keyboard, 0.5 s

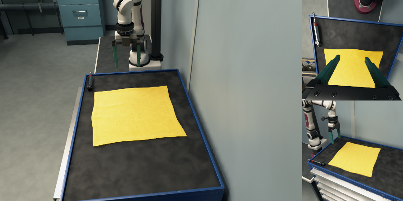R -100 496 904, 0 100 0, 99 0 11, 80. Camera 1585, 0 61 80, 100 0 0

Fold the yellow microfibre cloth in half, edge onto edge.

> a64 f28 s18 q2 x33
